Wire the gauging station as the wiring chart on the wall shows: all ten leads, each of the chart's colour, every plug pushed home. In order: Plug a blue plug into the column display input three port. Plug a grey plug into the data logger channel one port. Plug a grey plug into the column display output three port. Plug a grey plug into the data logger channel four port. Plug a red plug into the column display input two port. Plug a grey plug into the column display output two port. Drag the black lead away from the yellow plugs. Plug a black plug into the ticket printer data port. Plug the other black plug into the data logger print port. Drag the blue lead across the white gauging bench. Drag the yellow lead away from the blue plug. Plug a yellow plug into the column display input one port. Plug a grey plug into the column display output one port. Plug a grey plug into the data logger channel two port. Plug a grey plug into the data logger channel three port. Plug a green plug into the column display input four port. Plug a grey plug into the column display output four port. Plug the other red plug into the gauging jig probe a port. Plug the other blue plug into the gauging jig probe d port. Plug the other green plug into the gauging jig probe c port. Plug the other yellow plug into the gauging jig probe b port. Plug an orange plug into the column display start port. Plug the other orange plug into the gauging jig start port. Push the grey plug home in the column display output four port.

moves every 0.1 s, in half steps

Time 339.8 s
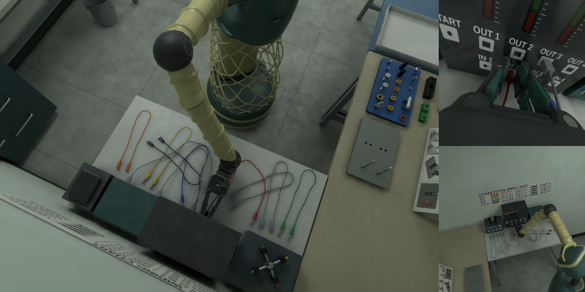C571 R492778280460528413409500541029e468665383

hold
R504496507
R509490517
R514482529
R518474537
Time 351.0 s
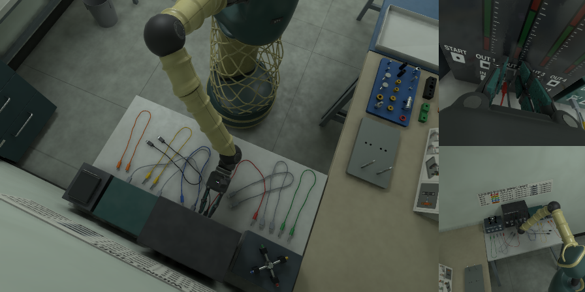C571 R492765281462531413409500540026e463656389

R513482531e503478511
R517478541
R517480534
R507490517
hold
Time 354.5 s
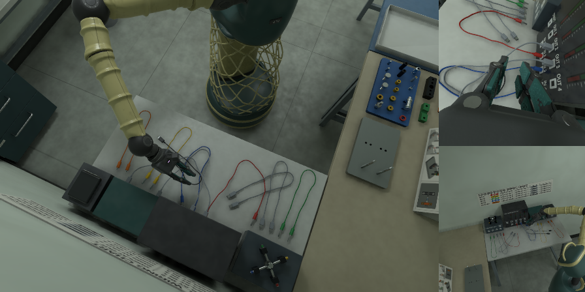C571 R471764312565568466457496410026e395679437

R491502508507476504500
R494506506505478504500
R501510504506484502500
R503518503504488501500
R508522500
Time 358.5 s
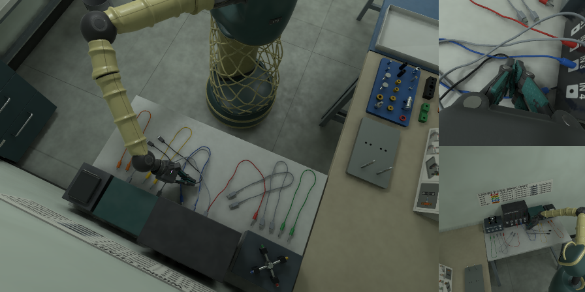C571 R472785311568570480473500404003e401687424

hold
hold
hold
hold
R501500502
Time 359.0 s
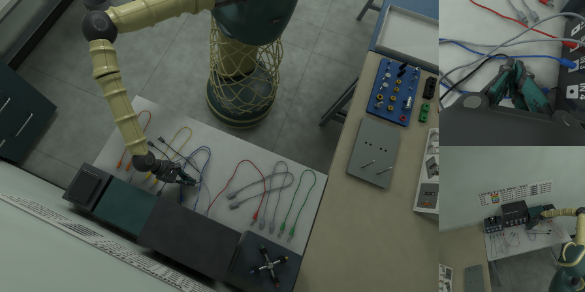C571 R472785311568570480473500404003e401688424

hold
hold
hold
R502486501
R502470499
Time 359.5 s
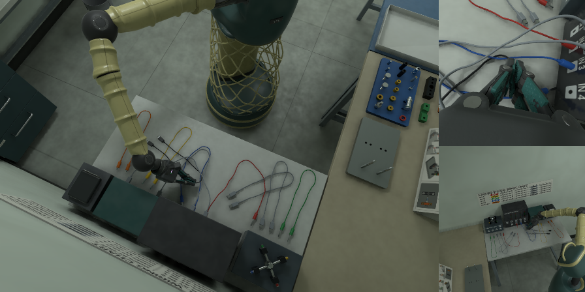C571 R472784312568570480472500404003e401688425

R502460501
R504456501
R506454500
R509454499e500486506
R513456500
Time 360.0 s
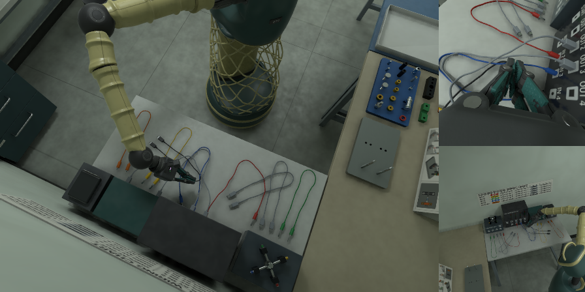C571 R473773311568570480472500404003e400683427

R517458499
R521458498e504486499
R525464499
R531468501
R534468500
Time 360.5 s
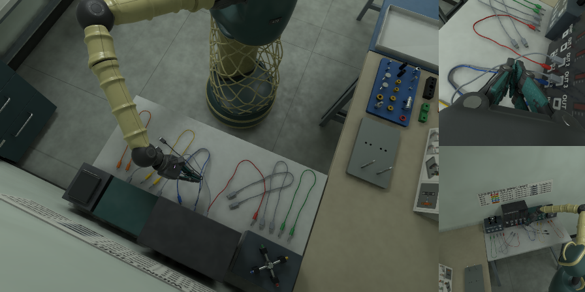C571 R479763311568570480473500404003e402676427

R534468498e509490492
R534470498
R534472498
R532472497
R528474498
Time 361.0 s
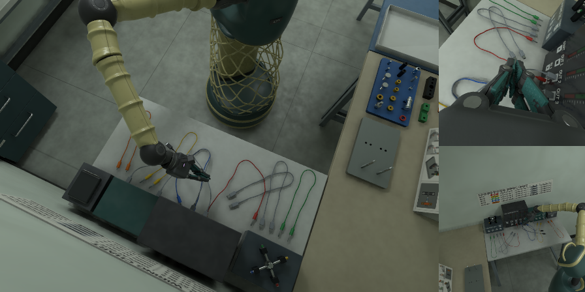C571 R488755310568570480473500404003e406671425

R523478499
R520482498500500500500e506494495
R516484496
R515486498
R516484501
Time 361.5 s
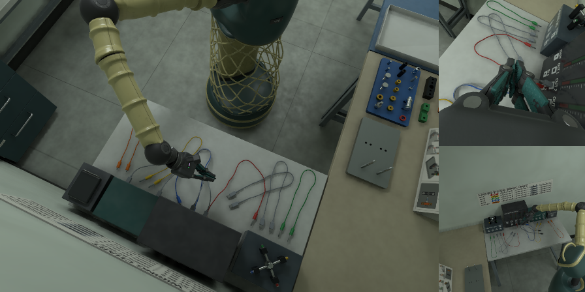C571 R493750309568570481473500404003e408668424

R512488502
hold
R504498501
hold
hold
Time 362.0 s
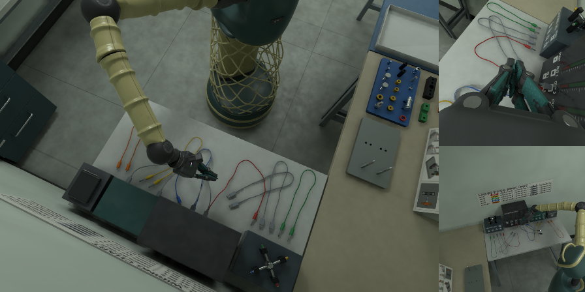C571 R494749309568571481473500404003e409667424

hold
R500500500
R500498500
hold
hold
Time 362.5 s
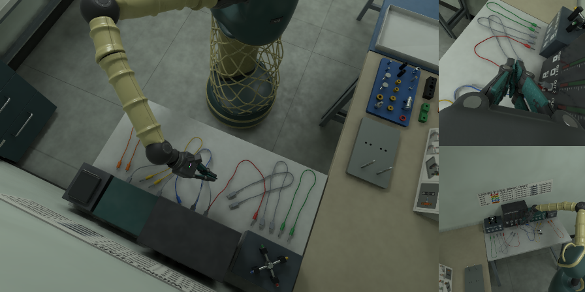C571 R494749309568570481473500404003e409667424

hold
hold
hold
hold
R513488500
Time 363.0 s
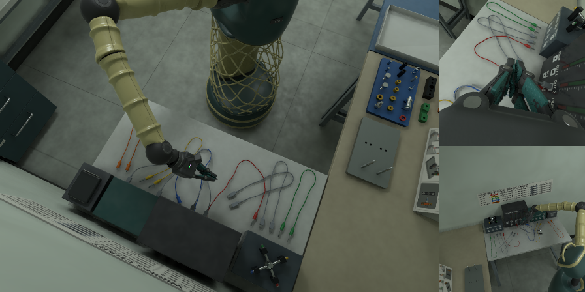C571 R494749309568570481473500404003e408667424

R521476498
R526470496
R528468496
R528468496
R526468496e514484494
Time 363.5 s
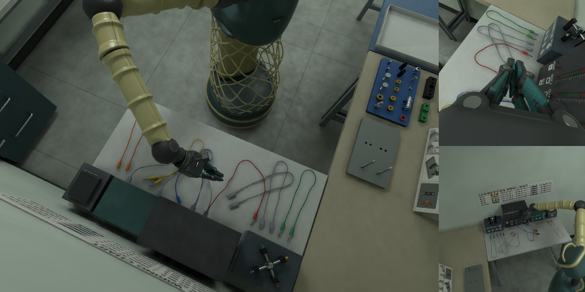C571 R500742308568571481473500404003e412662422

R526468496
R529468494
R529468494
R528470496
R528468498
